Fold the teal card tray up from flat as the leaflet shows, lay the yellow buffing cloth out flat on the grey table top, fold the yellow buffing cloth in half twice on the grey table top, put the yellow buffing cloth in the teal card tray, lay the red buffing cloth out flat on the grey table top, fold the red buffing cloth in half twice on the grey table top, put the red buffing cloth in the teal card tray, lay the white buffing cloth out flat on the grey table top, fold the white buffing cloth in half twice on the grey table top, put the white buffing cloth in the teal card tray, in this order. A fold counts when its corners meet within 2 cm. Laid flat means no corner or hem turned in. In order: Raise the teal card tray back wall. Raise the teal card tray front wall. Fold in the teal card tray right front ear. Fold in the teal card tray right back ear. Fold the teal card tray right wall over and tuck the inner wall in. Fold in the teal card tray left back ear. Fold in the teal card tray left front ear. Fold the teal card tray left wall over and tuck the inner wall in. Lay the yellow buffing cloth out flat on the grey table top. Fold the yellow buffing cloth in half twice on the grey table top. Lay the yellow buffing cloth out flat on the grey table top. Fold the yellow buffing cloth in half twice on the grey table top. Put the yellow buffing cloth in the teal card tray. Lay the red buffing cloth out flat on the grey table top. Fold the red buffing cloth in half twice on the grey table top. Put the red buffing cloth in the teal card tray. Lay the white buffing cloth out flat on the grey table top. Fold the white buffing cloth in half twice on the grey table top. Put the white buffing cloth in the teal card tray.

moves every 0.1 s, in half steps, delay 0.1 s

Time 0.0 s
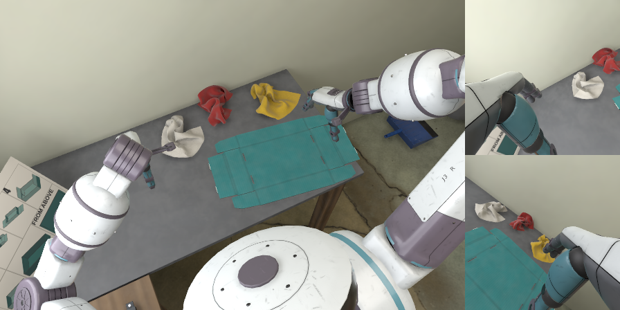C559 R555743428500600500448500586119t521487652i530630654m506630655e607604341 L419734385500600500552500414119t521514652i530370654m506370654e368746295

hold
E491502
E467505
E433511
E399516
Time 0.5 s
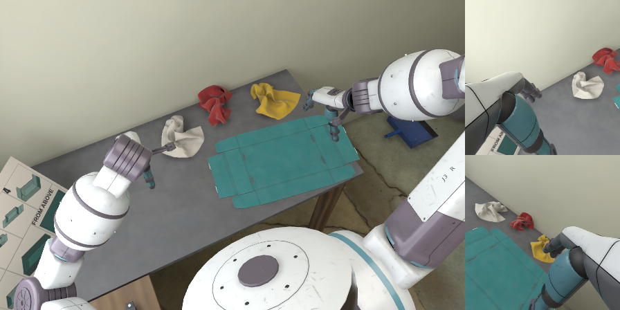C559 R555743428500600500448500586119t521487652i530630654m506630655e607604341 L419734385500600500552500414119t521513652i530370654m506370654e368746295

E375520
E364522
E369521
E389518
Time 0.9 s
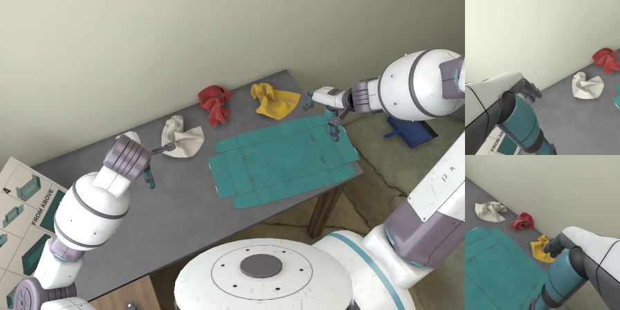C559 R555743428500600500448500586119t521487652i530630654m506630655e607604341 L419734385500600500552500414119t521514652i530370654m506370654e368746295

E422513
hold
hold
hold
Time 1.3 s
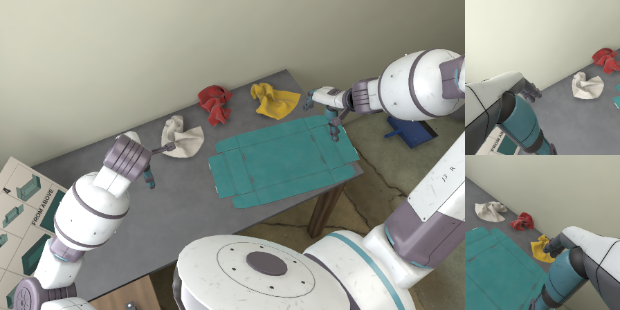C559 R555743428500600500448500586119t521487652i530630654m506630655e607604341 L419734385500600500552500414119t521514652i530370654m506370654e368746295

hold
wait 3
E506499
E524498
E550495
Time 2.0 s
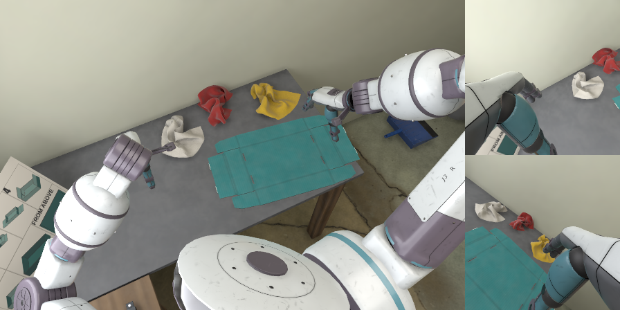C559 R555743428500600500448500586119t521487652i530630654m506630655e607604341 L419734385500600500552500414119t521514652i530370654m506370654e368746295

E581493
E610490
E636488
E654486
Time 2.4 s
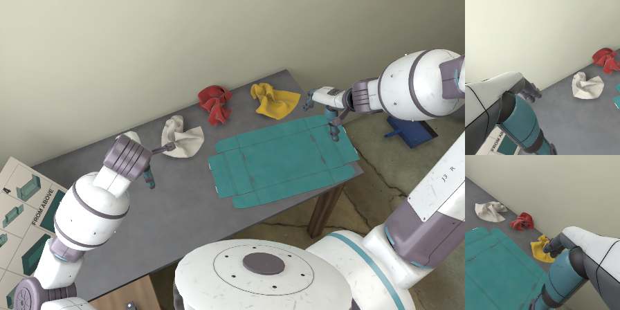C559 R555743428500600500448500586119t521487652i530630654m506630655e607604341 L419734385500600500552500414119t521513652i530370654m506370654e368746295

E666486
E669485
E664486
E651487
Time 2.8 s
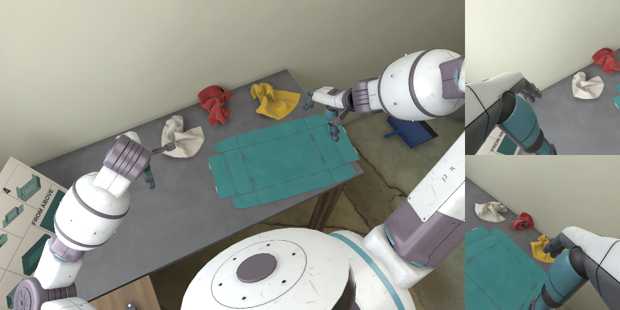C559 R555743428500600500448500586119t521487652i530630654m506630655e607604341 L419734385500600500552500414119t521514652i530370654m506370654e368746295

E632488
E605491
E574493
hold
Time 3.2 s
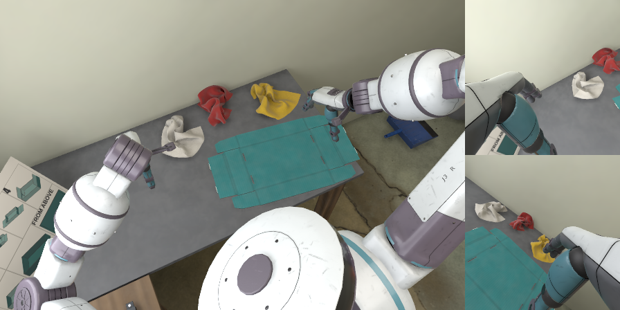C559 R555743428500600500448500586119t521487652i530630654m506630655e607604341 L419734385500600500552500414119t521514652i530370654m506370654e368746295

hold
hold
hold
hold
